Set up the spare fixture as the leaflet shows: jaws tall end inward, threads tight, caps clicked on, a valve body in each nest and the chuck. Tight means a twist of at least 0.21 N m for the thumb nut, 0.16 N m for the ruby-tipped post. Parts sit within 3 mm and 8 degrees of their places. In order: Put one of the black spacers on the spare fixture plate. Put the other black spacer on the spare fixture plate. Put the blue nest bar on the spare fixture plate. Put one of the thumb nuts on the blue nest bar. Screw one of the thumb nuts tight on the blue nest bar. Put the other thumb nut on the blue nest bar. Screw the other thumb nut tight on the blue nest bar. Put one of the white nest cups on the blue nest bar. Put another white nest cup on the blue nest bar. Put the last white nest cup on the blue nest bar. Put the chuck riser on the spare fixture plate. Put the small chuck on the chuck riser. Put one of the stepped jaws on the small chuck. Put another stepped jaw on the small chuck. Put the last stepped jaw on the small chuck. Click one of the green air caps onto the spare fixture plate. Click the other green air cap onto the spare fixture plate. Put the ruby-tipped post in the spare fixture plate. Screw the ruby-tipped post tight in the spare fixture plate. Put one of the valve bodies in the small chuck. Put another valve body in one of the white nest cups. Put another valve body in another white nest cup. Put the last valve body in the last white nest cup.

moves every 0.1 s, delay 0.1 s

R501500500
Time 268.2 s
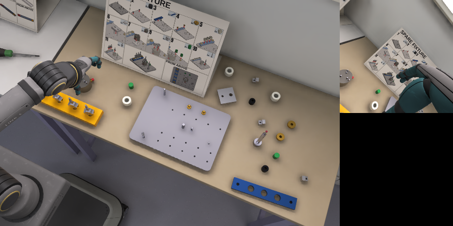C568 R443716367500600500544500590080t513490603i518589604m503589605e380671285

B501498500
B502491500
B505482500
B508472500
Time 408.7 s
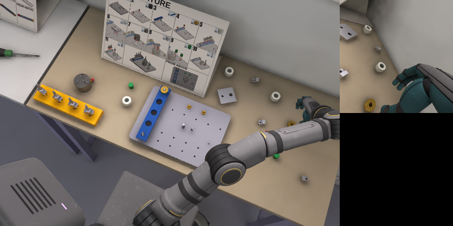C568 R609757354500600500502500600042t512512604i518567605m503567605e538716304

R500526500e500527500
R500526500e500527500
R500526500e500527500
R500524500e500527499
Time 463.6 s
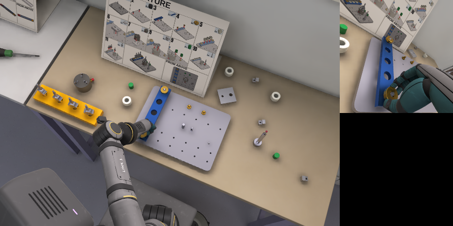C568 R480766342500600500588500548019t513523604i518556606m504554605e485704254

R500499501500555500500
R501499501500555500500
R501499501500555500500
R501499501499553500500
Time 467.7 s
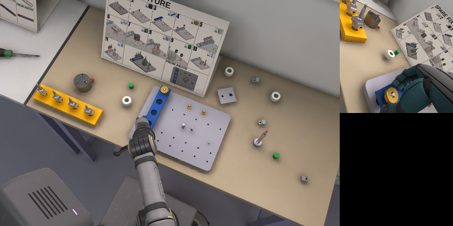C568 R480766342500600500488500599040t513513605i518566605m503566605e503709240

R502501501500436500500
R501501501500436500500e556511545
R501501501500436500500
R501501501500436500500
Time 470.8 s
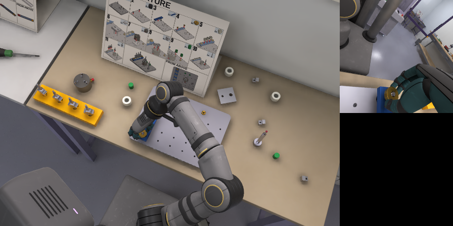C568 R481766342500600500409500458019t511524604i518556605m504555605e536720287

R500499500500549500500i499481493e494488450
R500499500500549500500t506529488i499482494
R500499500500549501500m500491497
R500499500500549501500t507532485i498479492m500490496
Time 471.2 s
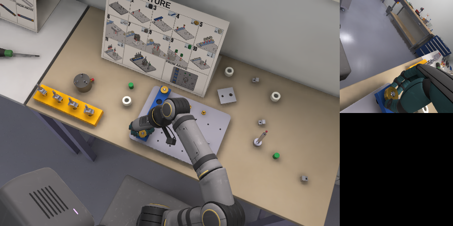C568 R480766342501600500402501519019t511524604i519556605m503554605e533715267

R500499500500549501500t508536481i498477490m501488495
R500499500500549500500t508539478i498475488m501487494
R500500500500549500500
R500499500500549500500
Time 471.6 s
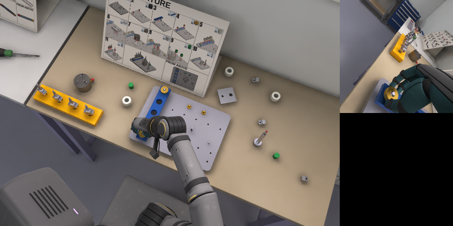C568 R480766342500600500426500568018t510524604i520555605m503554605e524712252

R500499500500549500500t510538479i497475489e459494468
R500499500500549500500
R500499500500549500500
R500499500500549500500
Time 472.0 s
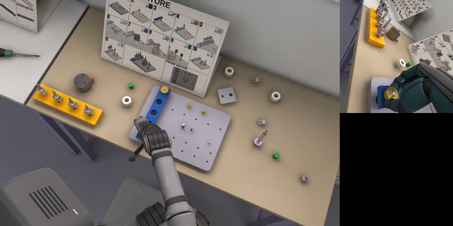C568 R481766342500600500466500594018t512524604i519556605m503554605e514710244

R500499501500549500500
R500499501500549500500
R500499501500549500500e461494506
R500499501500549500500
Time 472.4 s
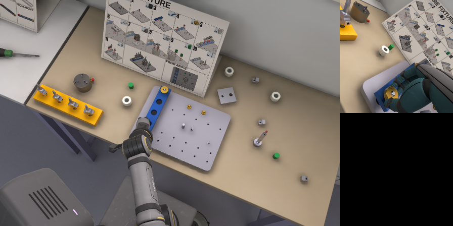C568 R481766342500600500520500598018t512524604i519556605m503554605e498709240

R500499501500549500500
R500499501500549500500
R500499501500549499500
R500499501500550499500
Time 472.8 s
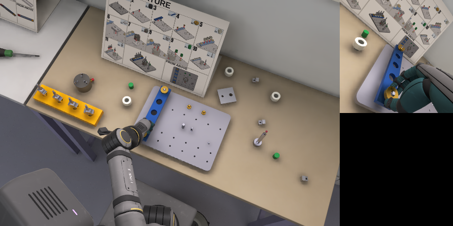C568 R480766342499600500568501573018t513524604i519556605m503554604e487706245

R501499501500545499500
R501499501500538500500
R501499501500526500500
hold
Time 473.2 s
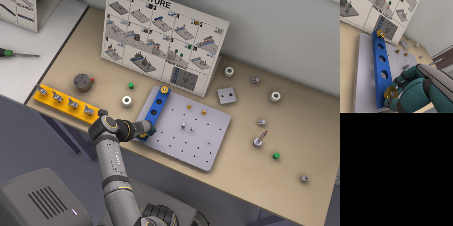C568 R480766342500600500595500530018t512524604i519556605m503553604e483703259

R501498501500506500500
hold
hold
hold
R501499501500507500500
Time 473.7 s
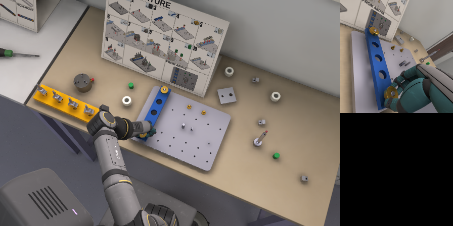C568 R480766342500600500597500525018t512524604i519556605m503554604e483702261

R501499501500514500500
R501499501499523500500
R501499501499529500500
R501499501499532500500
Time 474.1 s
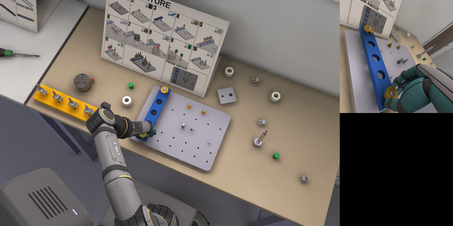C568 R480766342500600501599500513018t512524604i519556605m503554604e484702264

R502499501500530500500t509538478i498474487m501488495
R502499501500522500500
hold
hold
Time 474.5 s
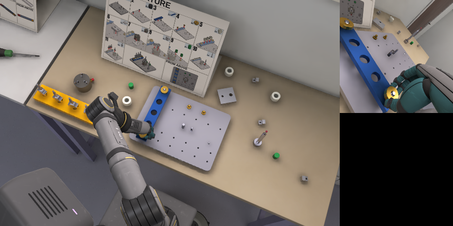C568 R480766342500600500598500480018t512524604i519555605m504554605e487701275

hold
hold
R501498501499508500500
R501498501499516500500
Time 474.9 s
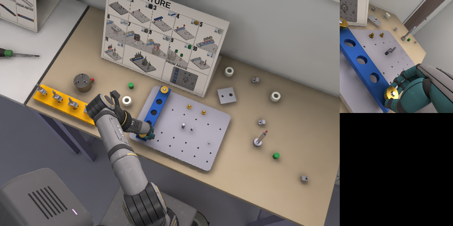C568 R480766342500600500597500475018t511524604i519555605m504554605e488701277

R501498501500524500500
R502498501500528500500t511539478i498474488
R502499501500531500500
R502499501499531500500
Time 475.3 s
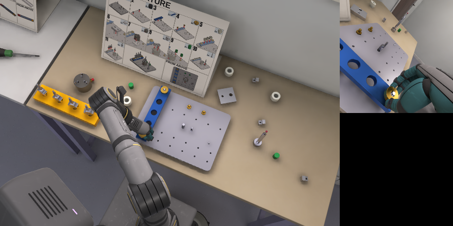C568 R480766342500600500586500449018t511524604i517556605m504554605e491702284

R502499501500524500500
hold
hold
hold
